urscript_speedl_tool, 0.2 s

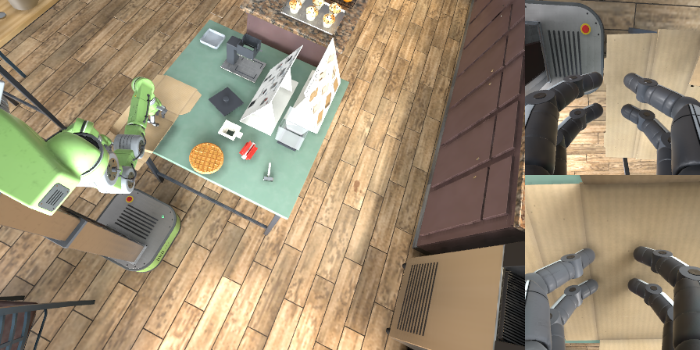R -428 1284 820, 0 100 0, -42 0 -91, 37, tips 18 -24 146, 18 29 148, -18 24 146, -18 -24 147. L -613 1265 588, 2 100 5, 42 -6 91, 20, tips 18 18 147, 18 -18 146, -18 -18 146, -18 18 146. Base. Camera 2064, 10 92 37, 99 -11 0

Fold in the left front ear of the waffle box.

speedl(in_tool([-0.001, 0.017, 0.001, 0.00, 0.00, 0.00]), a=5) # right
rq_move(183) # right
set_thumb([0.000, 0.000, 0.000]) # right
set_index([0.000, -0.010, -0.003]) # right
set_middle([0.000, 0.000, 0.000]) # right
set_ring([0.000, 0.000, 0.000]) # right
speedl(in_tool([-0.030, -0.089, 0.010, -0.11, 0.01, 0.00]), a=5) # left
rq_move(200) # left
set_thumb([0.000, 0.015, 0.001]) # left
set_index([0.000, -0.018, 0.000]) # left
set_middle([0.000, -0.018, 0.001]) # left
set_ring([0.000, 0.018, 0.001]) # left
set_base([0.000, 0.000, 0.00])
